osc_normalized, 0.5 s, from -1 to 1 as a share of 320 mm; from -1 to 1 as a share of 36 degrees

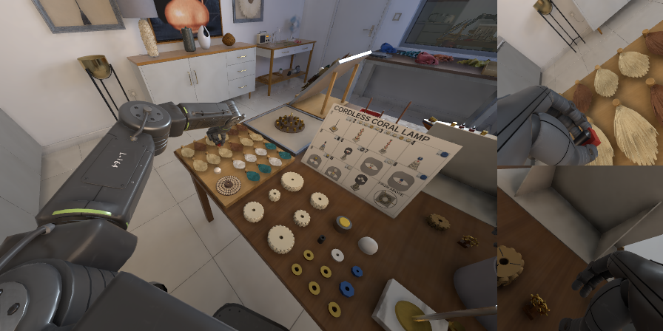R 573 -581 827, 0 0 -100, 86 -51 0, 34, tips 13 16 104, 20 62 105, 5 62 105, -9 34 55, -18 33 50. L 662 373 864, 0 0 -100, -30 -95 0, 13, tips 13 -25 104, 19 -51 105, 5 -50 105, -9 -36 47, -18 -35 43. Base. Camera 131 28 1314, 67 26 -69, 35 -94 0

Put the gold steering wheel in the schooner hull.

[0.023, 0.045, -0.056, -0.003, 0.001, -0.286, 0.16, 0.000, 0.000, 0.000, 0.000, 0.000, 0.000, 0.000, 0.000, 0.000, 0.000, 0.000, 0.000, 0.000, 0.000, 0.000, 0.000, 0.000, 0.000, 0.000, 0.000, 0.000, 0.99, -0.006, 0.000, 0.000, 0.000, 0.000, 0.000, 0.000, 0.000, 0.000, 0.000, 0.000, 0.000, 0.000, 0.000, 0.000, 0.000, 0.000, 0.000]
